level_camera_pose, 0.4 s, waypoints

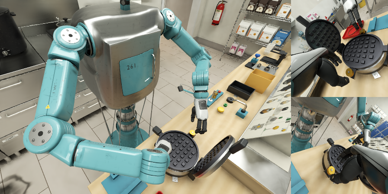R 75 559 259, 1 100 3, 51 -3 86, 53, tips 15 13 124, 21 81 125, 4 81 125. L 258 559 425, 1 100 -4, -11 4 99, 53, tips 15 -13 124, 21 -81 125, 4 -81 125. Base. Camera 1495, 3 67 74, 100 -4 0
R519640315501600503551497586053t500500500i500500500m500500500 L565640356501600496489504599053t500500500i500500500m500500500 B500500500

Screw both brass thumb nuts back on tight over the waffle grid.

R508624312500600500573500568083t501485500i500515500m500515500 L569625368500600501522499598082t500515500i500485500m500485500
